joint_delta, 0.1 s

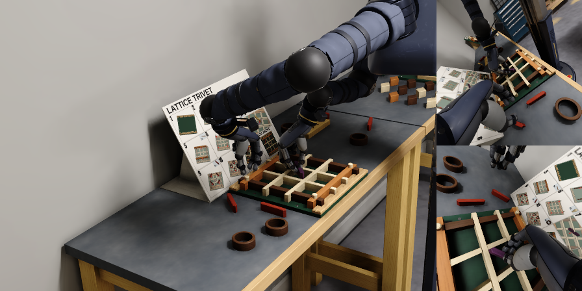R joints 17 5 -71 103 -3 -86 55, 322 106 58, -17 -1 -99, 93 32 -16, 1, tips 15 39 124, 24 54 126, 7 56 125, -10 41 65, -21 39 58. L joints 74 66 -103 92 123 -64 -101, 414 308 142, 0 0 -100, 37 93 0, 23, tips 15 -28 124, 24 -66 126, 6 -66 126, -10 -40 66, -21 -39 59. Torso joints 885. Base. Camera -2 1783 866, 29 -87 -39, -95 -29 -6

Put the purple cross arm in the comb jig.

R499500500498500503500499t500502499i500499500m500500500r500500500l500501500 L500500500500500500500501t500500500i500500500m500499500r500499500l500500499 B500500500
